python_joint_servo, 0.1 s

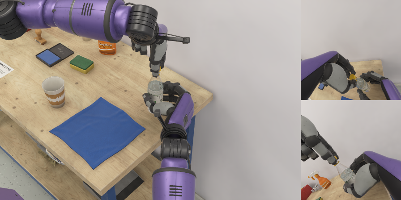R joints 39 40 -36 106 58 -28 76, 862 -133 998, 17 95 -24, 98 -17 2, 52, tips 27 43 217, 37 121 219, 8 121 219, -22 119 213, -48 122 191. L joints 112 -13 -92 53 70 -102 98, 863 -135 1131, 0 0 -100, -80 -60 0, 18, tips 26 -59 217, 41 -105 219, 10 -102 218, -17 -75 98, -38 -73 89. Torso joints 405. Camera -6 -927 2129, 51 49 -71, 68 -73 -1
right.servo_j([0.674, 0.704, -0.636, 1.846, 1.004, -0.486, 1.330])
right.gripper.move(0.052)
right.move_thumb(0.027, 0.043, 0.217)
right.move_index(0.037, 0.121, 0.219)
right.move_middle(0.008, 0.121, 0.219)
right.move_ring(-0.022, 0.119, 0.213)
right.move_little(-0.048, 0.122, 0.191)
left.servo_j([1.947, -0.233, -1.603, 0.923, 1.214, -1.784, 1.702])
left.gripper.move(0.018)
left.move_thumb(0.026, -0.059, 0.217)
left.move_index(0.041, -0.105, 0.219)
left.move_middle(0.010, -0.102, 0.218)
left.move_ring(-0.017, -0.075, 0.098)
left.move_little(-0.038, -0.073, 0.089)
torso.move(0.405)

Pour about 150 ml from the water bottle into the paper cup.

right.servo_j([0.673, 0.704, -0.636, 1.845, 1.006, -0.485, 1.330])
right.gripper.move(0.037)
right.move_thumb(0.026, 0.081, 0.205)
right.move_index(0.036, 0.103, 0.215)
right.move_middle(0.008, 0.105, 0.214)
right.move_ring(-0.021, 0.114, 0.212)
right.move_little(-0.048, 0.121, 0.191)
left.servo_j([1.947, -0.233, -1.604, 0.924, 1.214, -1.783, 1.701])
left.gripper.move(0.004)
left.move_thumb(0.031, -0.099, 0.202)
left.move_index(0.037, -0.084, 0.211)
left.move_middle(0.010, -0.085, 0.211)
left.move_ring(-0.018, -0.076, 0.098)
left.move_little(-0.037, -0.072, 0.089)
